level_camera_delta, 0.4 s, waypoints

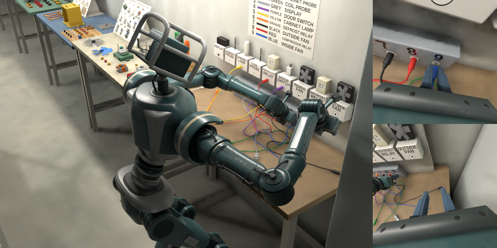R 472 773 1175, 51 71 49, 70 0 -72, 30. L 453 952 1519, 61 70 38, 53 0 -85, 12. Base. Camera 1021, -2 53 85, 100 4 0

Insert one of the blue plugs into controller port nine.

L512500507500500500488
